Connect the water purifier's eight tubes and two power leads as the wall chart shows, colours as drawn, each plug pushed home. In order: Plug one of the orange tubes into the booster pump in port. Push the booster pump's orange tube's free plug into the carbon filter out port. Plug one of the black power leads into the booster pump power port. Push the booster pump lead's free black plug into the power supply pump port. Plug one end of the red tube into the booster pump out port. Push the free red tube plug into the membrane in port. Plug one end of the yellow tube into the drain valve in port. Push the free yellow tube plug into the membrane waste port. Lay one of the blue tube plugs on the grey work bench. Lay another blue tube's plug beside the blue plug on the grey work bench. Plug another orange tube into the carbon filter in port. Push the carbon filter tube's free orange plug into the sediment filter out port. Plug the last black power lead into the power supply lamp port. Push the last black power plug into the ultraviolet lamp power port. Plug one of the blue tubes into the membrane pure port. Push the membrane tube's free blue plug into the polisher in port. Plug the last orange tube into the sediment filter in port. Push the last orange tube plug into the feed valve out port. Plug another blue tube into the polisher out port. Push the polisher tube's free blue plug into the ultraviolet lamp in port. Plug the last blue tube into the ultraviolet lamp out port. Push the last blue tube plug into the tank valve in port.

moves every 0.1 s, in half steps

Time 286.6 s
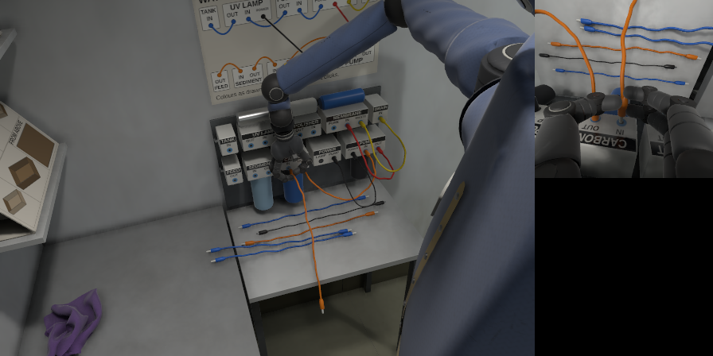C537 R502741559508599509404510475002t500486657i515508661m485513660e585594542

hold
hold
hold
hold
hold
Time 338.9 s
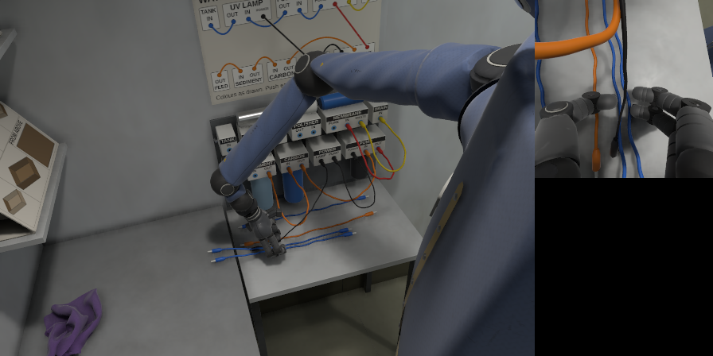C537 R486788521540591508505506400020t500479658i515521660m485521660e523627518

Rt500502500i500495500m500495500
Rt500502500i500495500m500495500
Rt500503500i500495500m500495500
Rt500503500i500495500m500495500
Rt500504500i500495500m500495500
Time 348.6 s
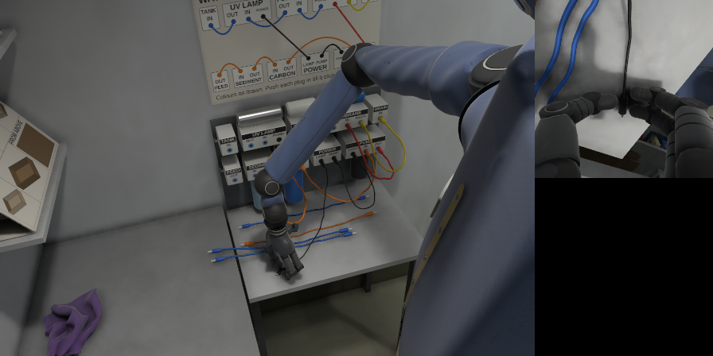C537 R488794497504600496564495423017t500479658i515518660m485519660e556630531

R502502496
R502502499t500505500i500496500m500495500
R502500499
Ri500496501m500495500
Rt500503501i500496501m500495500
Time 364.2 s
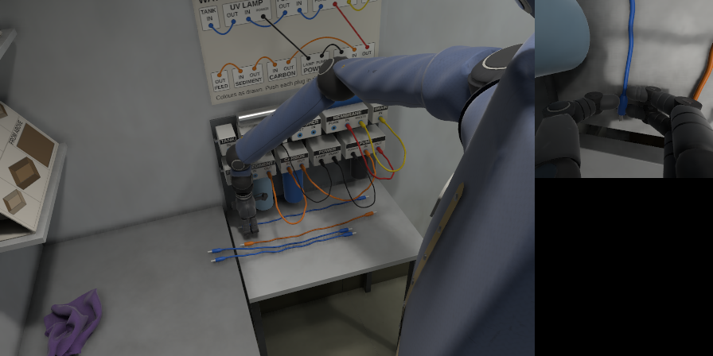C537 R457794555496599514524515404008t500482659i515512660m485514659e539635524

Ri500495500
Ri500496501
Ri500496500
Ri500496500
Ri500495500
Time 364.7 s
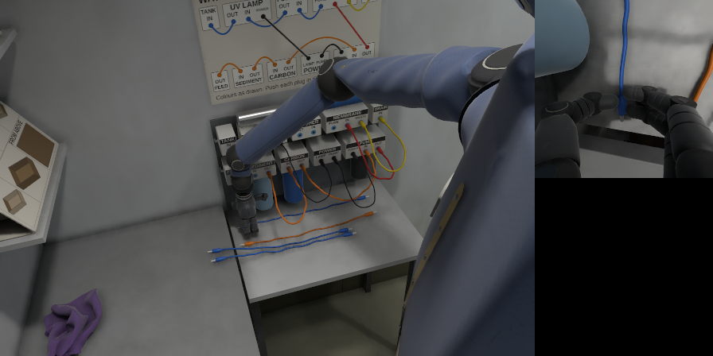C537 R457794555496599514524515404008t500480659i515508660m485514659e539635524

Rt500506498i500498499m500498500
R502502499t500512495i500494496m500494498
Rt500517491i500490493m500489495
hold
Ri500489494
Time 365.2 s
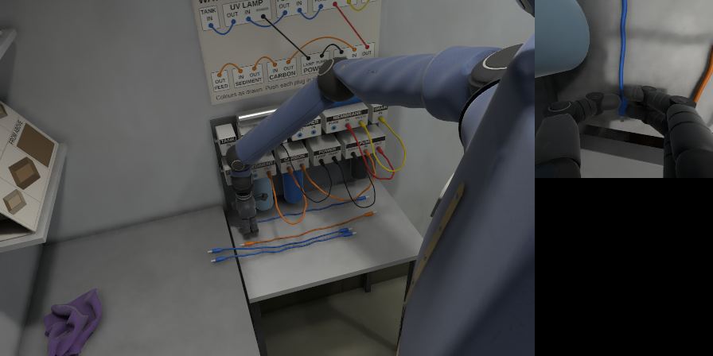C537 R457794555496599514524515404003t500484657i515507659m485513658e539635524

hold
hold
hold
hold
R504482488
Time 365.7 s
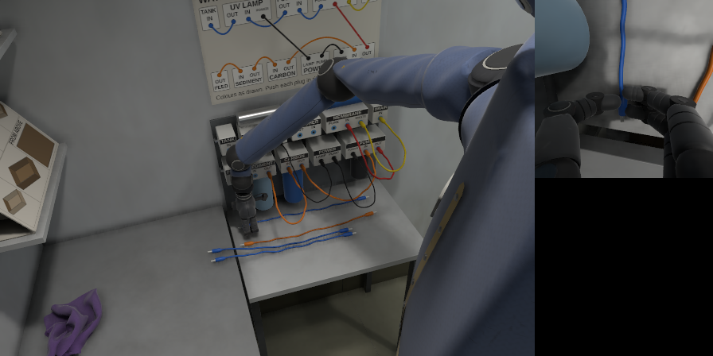C537 R457794555497599514524515404003t500484657i515507660m485512658e539635523

R509464473
R516458446t500514492i500487493m500489495
R521462416t500511494i500490494m500492496
R518456400500502500500i500489494m500491496
R512444398500504500500t500513493i500488493m500490495e515474512
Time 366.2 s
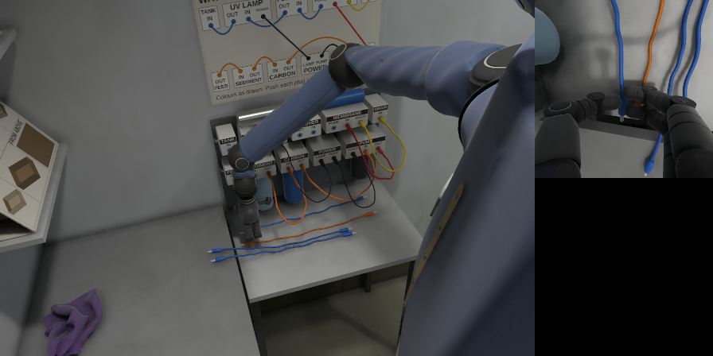C537 R460785539496599515523516404002t500485658i515508661m485512659e547628529

R502430405499504498500t500514492i500486492m500489495e504468510
R494416414496506498500e495466508
R487408419496506498500m500488494
R485406420498506497500t500514492
R488406416500506496500
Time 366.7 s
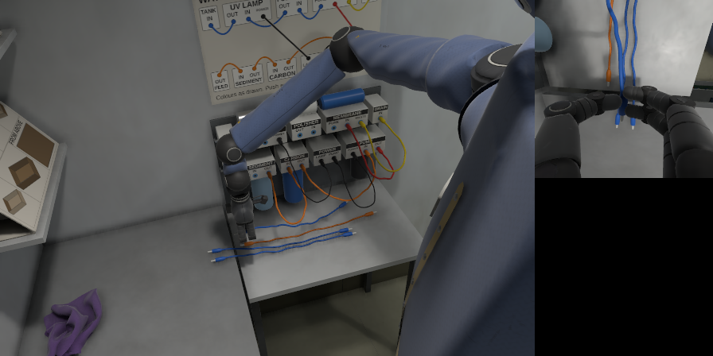C537 R459760513497599515518515403002t500485658i515508661m485512659e548618532

R489406415500506496500e472466496
R491404418498508497500e472462496
R494400422498508497500e472460496
R503398432500508496500
R511390446499510494500
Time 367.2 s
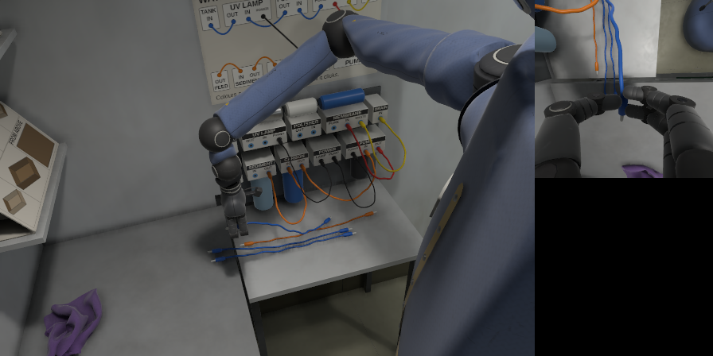C537 R458734493499599514511514402002t500485658i515507661m485512659e543607532

R521384466497514495500
R530386484498516497500e518450510
R538392500500518496500e530444514
R544400515500518496500
R545408524500518496500
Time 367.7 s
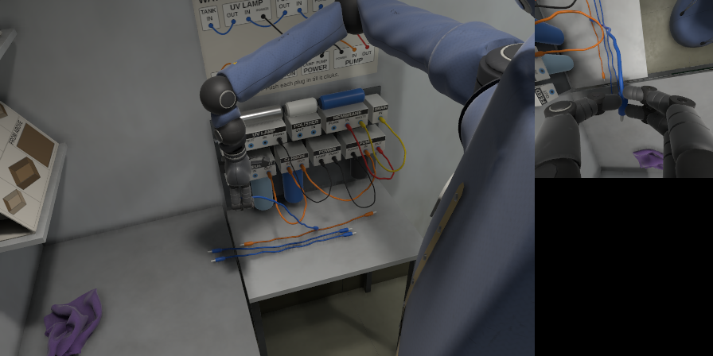C537 R468706493502599513496513401002t500485658i515507661m485512659e551593536

R545414526501518497500e545432512
R541426524501516497500e538422507
R534432521501514497500e533432503
R532442518500514496500e529438501
R532452518501514497500e531436500
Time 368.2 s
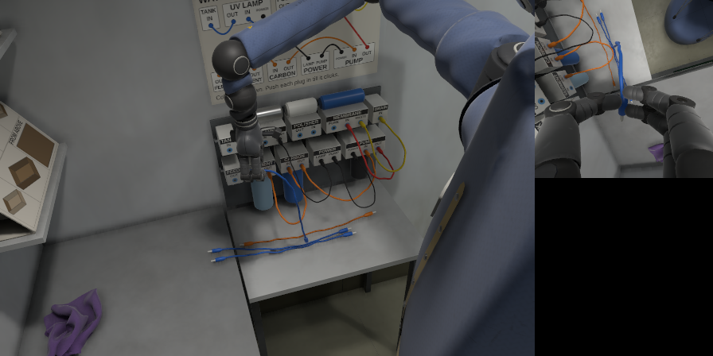C537 R478688499505599513482513402002t500485658i515507661m485512659e562575538

R533464519501514497500e533444500
R534474521499512498500t500513493i500487492m500489495e535456499
R537484526500514500500t500510495i500489494m500491496e540468501
R538494531502516499500e542472502
R543504535502518499500e542482502
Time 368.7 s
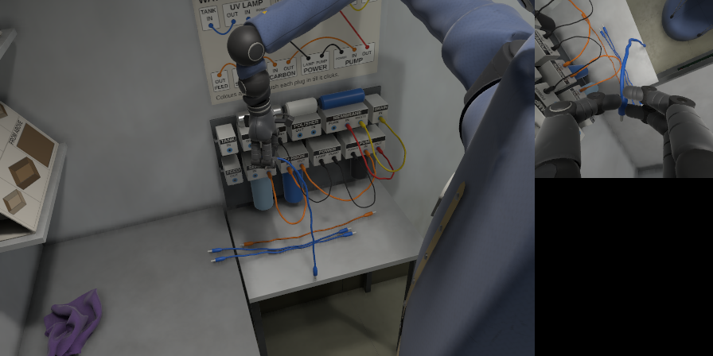C537 R488684507507599512469514406002t500485658i515507662m485512660e573563538

R548510539502522499500t500511494e555502508
R557516542503526501500e566522511
R567522548503530501500e576534512
R573524553503534501500e584534509
R576526558504538502500e591544507
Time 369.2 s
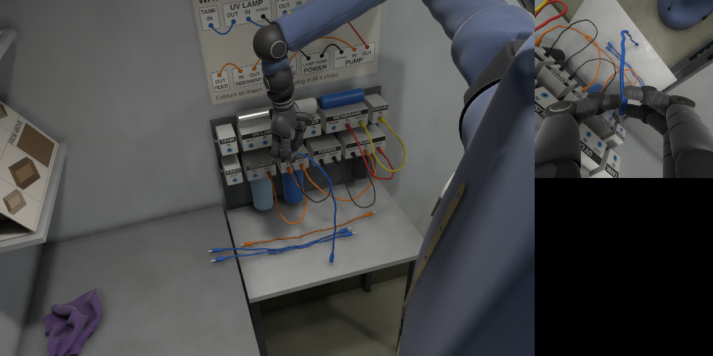C537 R505691521509599511444515419002t500485658i515507662m485512660e591568540

R577526563504540502500e595556505
R580526568506540501500e594548500
R583530573506540501500e588542494
R585530576506542501500t500512493i500488492m500490495e591542491
R587528580506542501500t500514492i500487491m500489494e586540487
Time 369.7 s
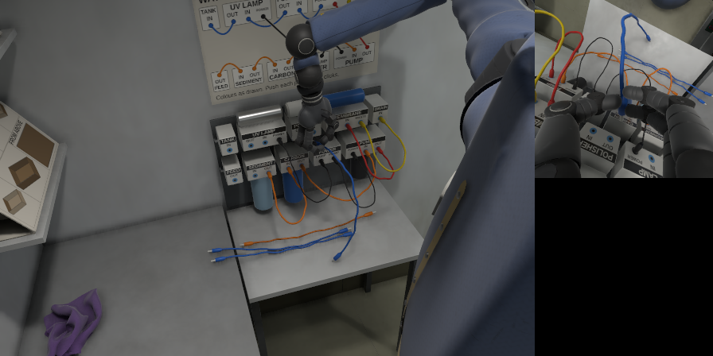C537 R528700542511599511417515447002t500485658i515507662m485512660e617580539

R583526580506540501500t500515491i500486490m500488493
R574524574506536501500
R566524568507530500500i500486491
R547518565506520501500
R527512559504512502500
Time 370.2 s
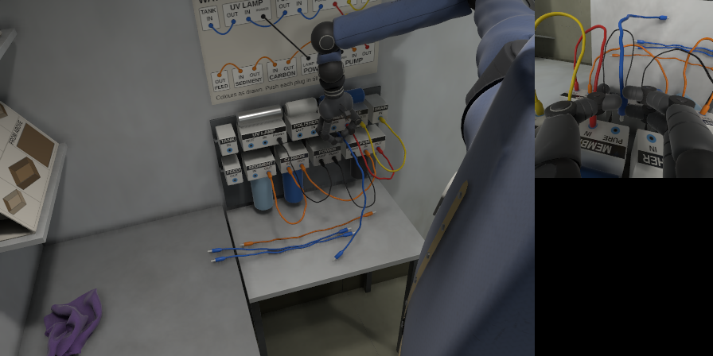C537 R545707562513599510405515472002t500485658i515507661m485512660e634589535

R512508549503508501500
R499504536
R494498518
Rt500514492i500487492m500489494
Rt500511494i500489493m500491496
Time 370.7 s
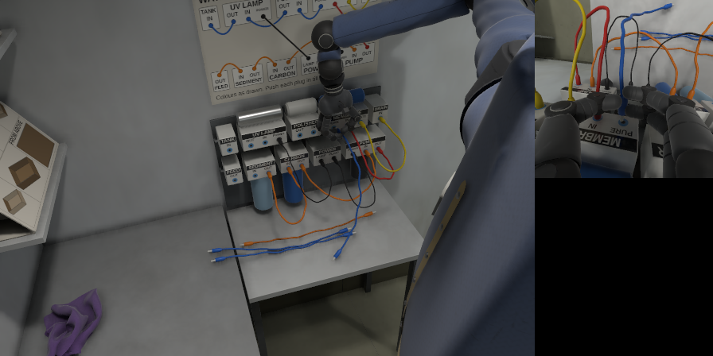C537 R545708569513599511404515475002t500485658i515507662m485512660e633589536

R502496496
hold
hold
hold
hold
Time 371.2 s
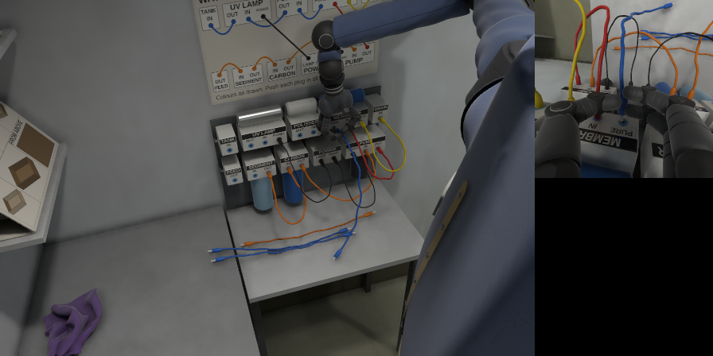C537 R545708570513599511404515475002t500485658i515507662m485512660e633589536

hold
hold
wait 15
R501496497
R498498501499502498500
R495498503
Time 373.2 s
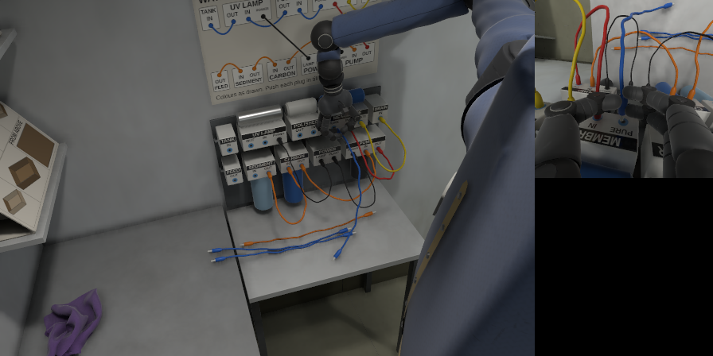C537 R545708570513599511404516475002t500485658i515507662m485512660e632589536

R493498504496502498500
R495500503
R497500502
R500498500
R499498503
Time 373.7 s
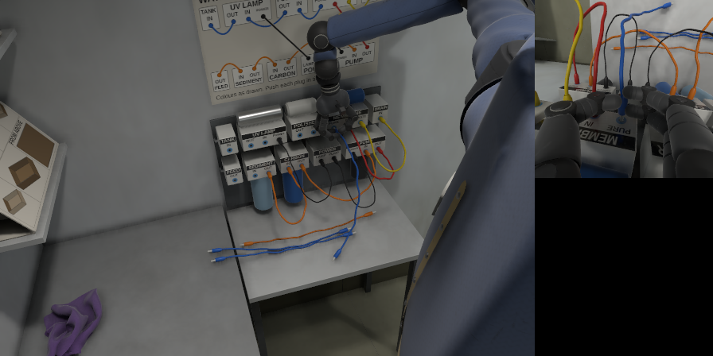C537 R544709572515599509404516476002t500485658i515507662m485512660e629588537

R498500504
R499500503
R499496503
R498496501t500513493i500487492m500489495
R498496501t500512493i500488492m500490495
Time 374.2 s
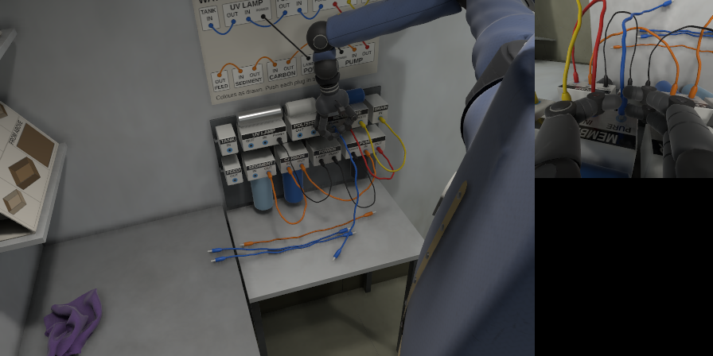C537 R543710573515599509404516476002t500485659i515507662m485512660e628587537

R498496504t500513493i500487492
R495496508500500500500t500515491i500486491m500488493
R496496509i500485491
R497496511
R497496511
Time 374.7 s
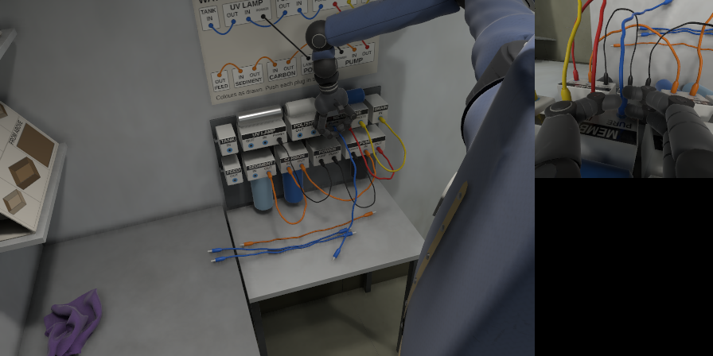C537 R543709575515599508404516476001t500485659i515507662m485512660e627587537

R496496512t500516491m500487493
R496496512
R496496512
R501496497
hold
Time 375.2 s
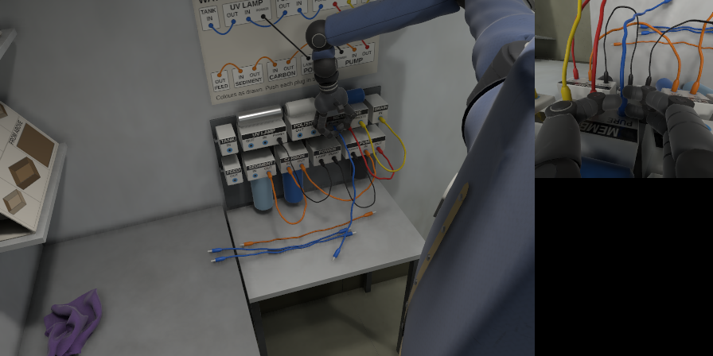C537 R543709576514599509404516476001t500485659i515507662m485512660e627587538

hold
R499496498
hold
hold
R502496496
hold
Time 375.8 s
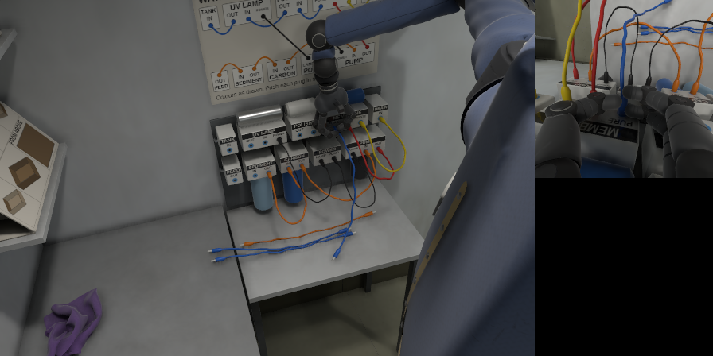C537 R543709576514599509404516476001t500486659i515507662m485512660e627587537

hold
hold
hold
hold
hold
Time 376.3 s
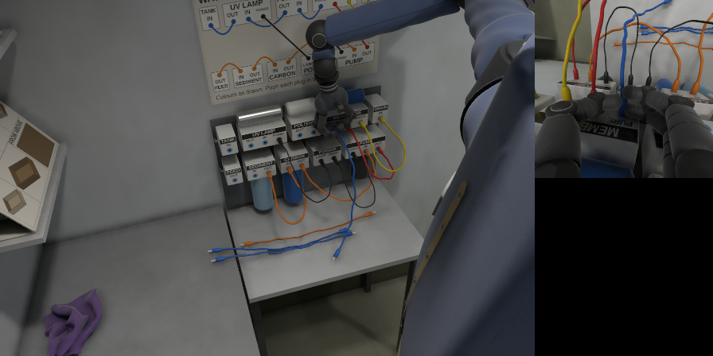C537 R543709576515599509404516476001t500486659i515507662m485512660e627587537

hold
Ri500485490
Rt500511493i500490493m500491495
Rt500502497i500502496m500499497
Rt500495499i500511498m500506499
Rt500494500i500511498m500507500
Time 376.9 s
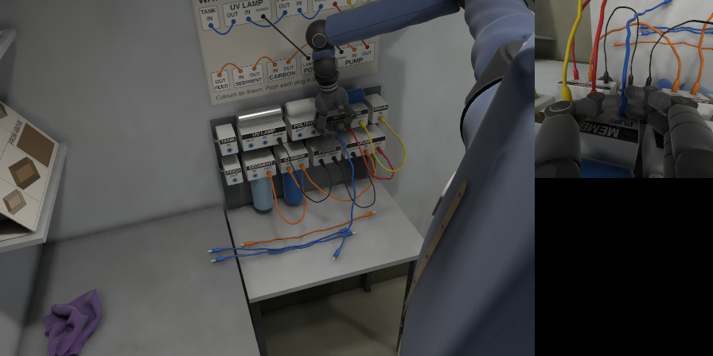C537 R543709576515599509404516476006t500484658i515512661m485514659e627587537

Rt500494501i500510499m500507501
Rt500497501i500505500m500503501
Ri500501500
R500494496
R499478487m500499500
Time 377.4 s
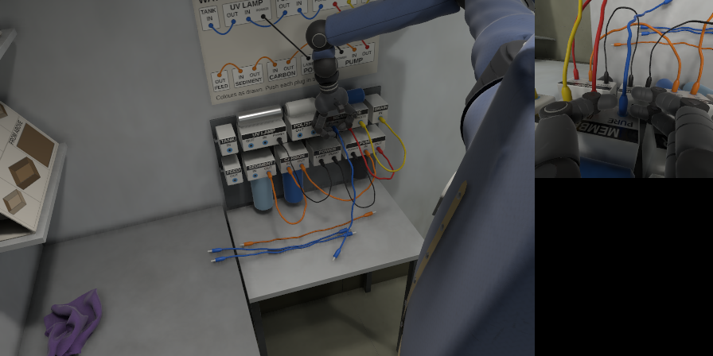C537 R543709576515599508404516476018t500479659i515520660m485520660e627587537

R499462475
R507474446499486498500
R519500413499470494500
R527522392498456489500
R526530383497444488500t500498500i500502501m500503500
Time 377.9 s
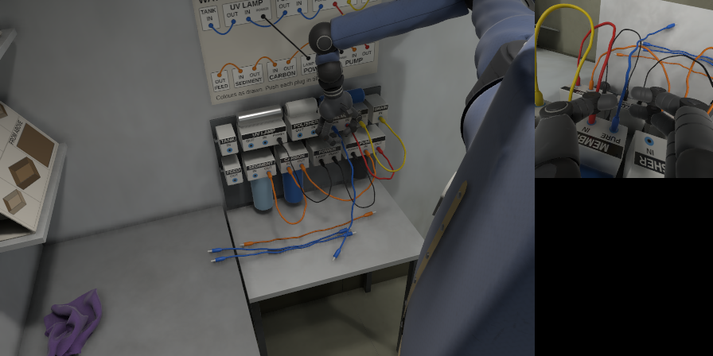C537 R546707559516598511412520457017t500479659i515519660m485519660e633589536

R522542385496436486500
R513552396495434484500i500502500e466498507
R499564416494436483500e434492515
R488574435494436483500e411490520
R477578451493436481500e397500520
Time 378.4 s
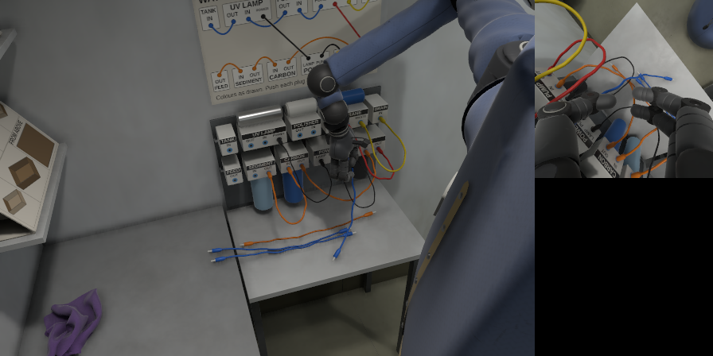C537 R548724534522595520457528414022t500477659i515521660m485522660e619588539

R470580460493438481500e385508515
R468580456490438480500e376516513
R468576449490438480500e376524504
R469576442492436479500
R471576438491438478500
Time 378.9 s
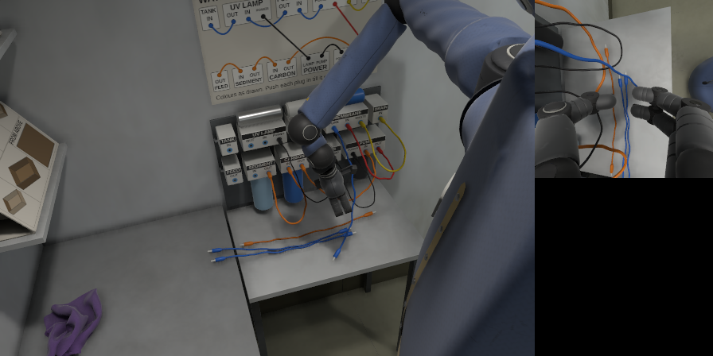C537 R539747521527592528520523405022t500477659i515521660m485522660e581593541

R471574431489442479500
R472572425489444479500e364554467
R472572421489448479500
R470568425491456482500
R478564438493468485500e426576461
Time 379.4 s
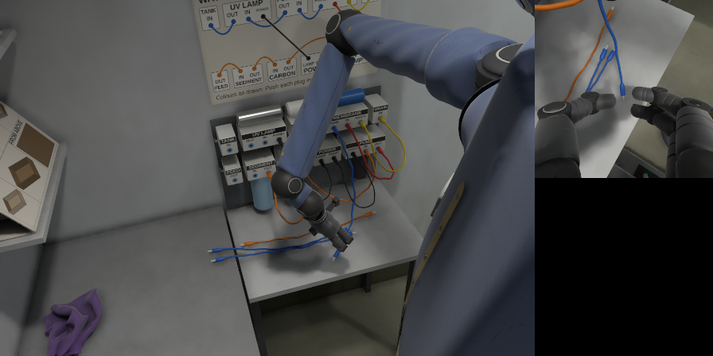C537 R531768502531589534567505426022t500477659i515521660m485522660e543609532

R488558454496478490500e467574473
R498548473497488495500e502564487
R505538492e528552499
R506522501e532532506
hold
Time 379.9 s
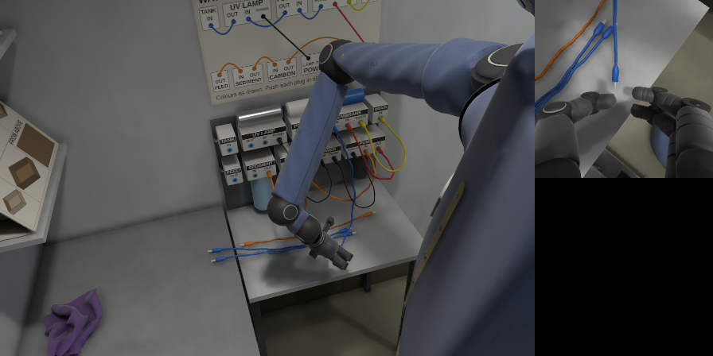C537 R530780497533588535575499434022t500477659i515521660m485522660e541625528

hold
hold
hold
hold
hold
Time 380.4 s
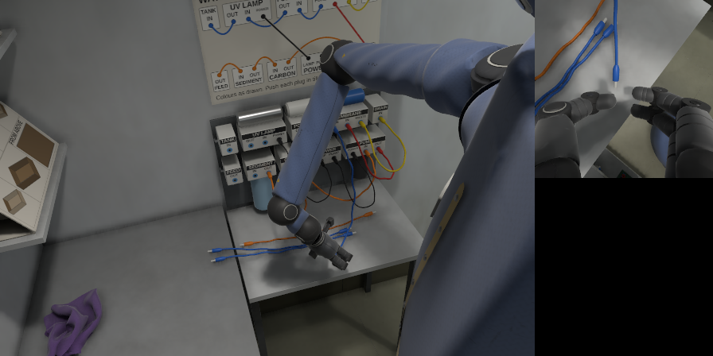C537 R529780496532588535575499434022t500477659i515521660m485522660e541625528

R510504513
R516510530
R523518545501502502500e547506515
R525522551e567518517
R523526545e562522513
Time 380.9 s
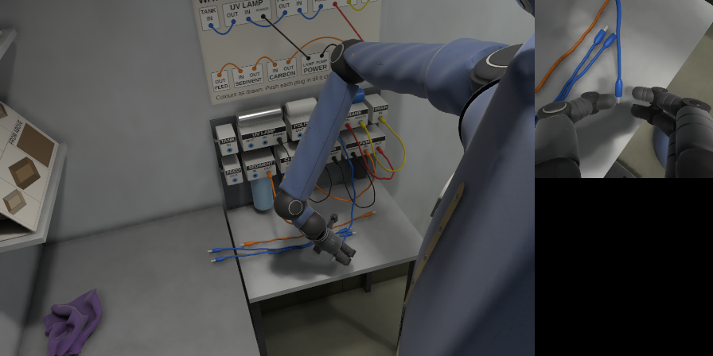C537 R534784506532588535574500433022t500477659i515521660m485522660e551627531

R521526534e549524507
R513522518501500502500e537526503
R510516508e529522501
R504508502e516514499
hold
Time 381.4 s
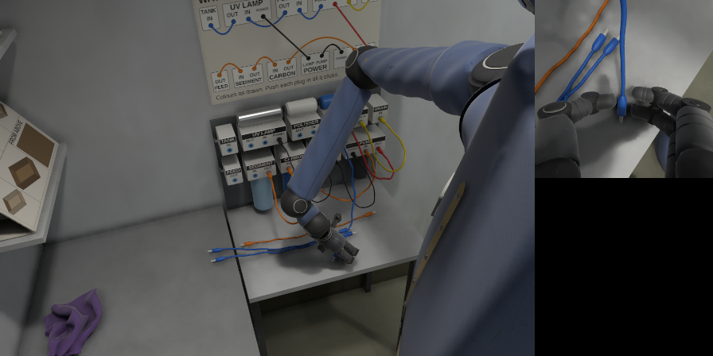C537 R537790511532588535574500433022t500477659i515521660m485522660e559632531

hold
Rt500505500i500496500m500495500
Rt500506500i500495500
Ri500495500m500495500
Rt500504500i500495500m500495500
